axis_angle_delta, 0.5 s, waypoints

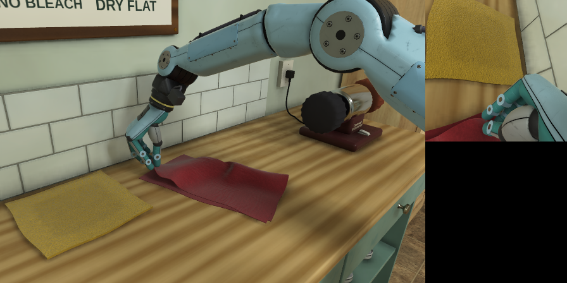R 859 -504 929, -19 -5 -98, 95 26 -19, 0, tips 16 36 126, 26 49 125, 3 51 126, -13 47 122, -28 49 109. Camera 710 195 1285, 0 -92 -39, -100 -2 3

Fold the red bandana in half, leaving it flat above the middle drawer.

position: 0.7 -0.5 -2.4; rotation: 0.28 -0.96 -0.02 3.2; thumb: 0.2 2.9 -1.2; index: -0.6 -1.3 -0.5; middle: 0.2 -0.8 -0.4; ring: 0.0 0.0 0.0; little: 0.0 0.0 0.0
